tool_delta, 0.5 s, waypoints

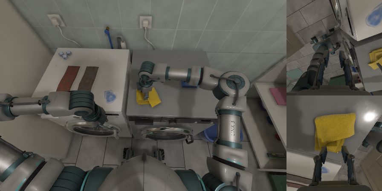R 6 638 365, -6 100 3, 32 5 -95, 44. L -191 568 168, 0 100 0, 45 0 89, 30. Base. Head 2 61. Camera 1558, 0 87 49, 100 0 0

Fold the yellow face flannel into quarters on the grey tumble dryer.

R485501503496505536496 L500500500
